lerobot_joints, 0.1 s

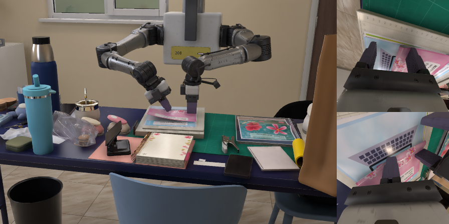R joints 78 23 -86 75 105 -64 39, 606 -23 810, -6 54 -84, -9 83 55, 0. L joints 89 20 -99 79 97 -83 -25, 578 72 810, -11 -1 -99, 99 13 -11, 69. Torso joints 189. Camera 1995 238 1244, -94 -17 -31, -19 98 1
{"right_j1.pos": 78.4, "right_j2.pos": 23.1, "right_j3.pos": -85.7, "right_j4.pos": 74.9, "right_j5.pos": 104.8, "right_j6.pos": -64.2, "right_j7.pos": 39.3, "right_grip.pos": 0, "left_j1.pos": 89.0, "left_j2.pos": 19.8, "left_j3.pos": -99.3, "left_j4.pos": 78.6, "left_j5.pos": 96.6, "left_j6.pos": -82.9, "left_j7.pos": -24.7, "left_grip.pos": 73, "t1.pos": 189.5}

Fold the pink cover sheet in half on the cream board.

{"right_j1.pos": 78.4, "right_j2.pos": 23.1, "right_j3.pos": -85.7, "right_j4.pos": 74.9, "right_j5.pos": 104.8, "right_j6.pos": -64.2, "right_j7.pos": 39.3, "right_grip.pos": 0, "left_j1.pos": 90.3, "left_j2.pos": 19.9, "left_j3.pos": -98.3, "left_j4.pos": 78.7, "left_j5.pos": 97.5, "left_j6.pos": -84.6, "left_j7.pos": -24.7, "left_grip.pos": 93, "t1.pos": 189.4}
